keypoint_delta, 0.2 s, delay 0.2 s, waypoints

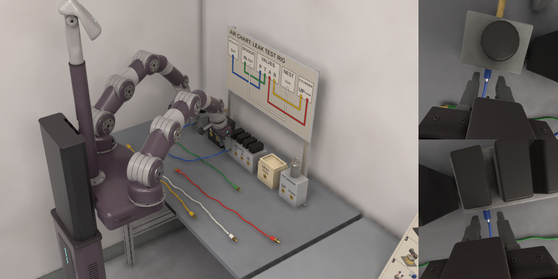R 77 1366 2028, 22 96 14, 55 0 -83, 32. L -80 1367 2254, 21 97 15, 58 0 -82, 32. Base. Camera 1438, 0 55 83, 100 0 0

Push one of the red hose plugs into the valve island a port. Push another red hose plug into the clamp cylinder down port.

R509483441517500493496500482 L493483450501498522480499503 B500500500
